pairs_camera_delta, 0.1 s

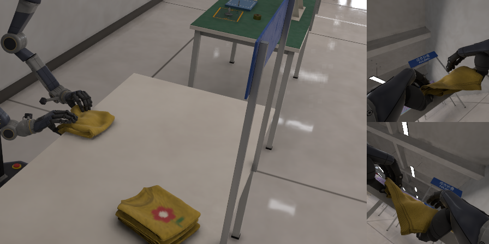R -459 18 1966, 88 39 26, 47 -77 -44, 74, tips 15 4 124, 21 91 125, 4 93 125, -12 91 122, -28 92 108. L -431 -46 2071, 57 73 -38, -35 63 70, 7, tips 16 -39 122, 21 -60 125, 4 -61 125, -13 -57 122, -27 -58 109. Base. Camera 1051, 11 -86 -50

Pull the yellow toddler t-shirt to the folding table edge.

R: position x=+0 y=+1 z=+0 rotation rx=+0.0 ry=+0.1 rz=+0.0 grip=-1 thumb thumb_x=+0 thumb_y=+0 thumb_z=+0 index index_x=+0 index_y=+0 index_z=+0 middle middle_x=+0 middle_y=-3 middle_z=+0 ring ring_x=+0 ring_y=+0 ring_z=+0 little little_x=+0 little_y=+0 little_z=+0 | L: position x=+0 y=+0 z=+0 grip=-7 thumb thumb_x=+0 thumb_y=-6 thumb_z=-2 index index_x=-1 index_y=+6 index_z=-2 middle middle_x=+0 middle_y=+2 middle_z=-1 ring ring_x=+0 ring_y=+0 ring_z=+0 little little_x=+0 little_y=-1 little_z=+0 | base forward=+0 left=+0 turn_left=+0.0
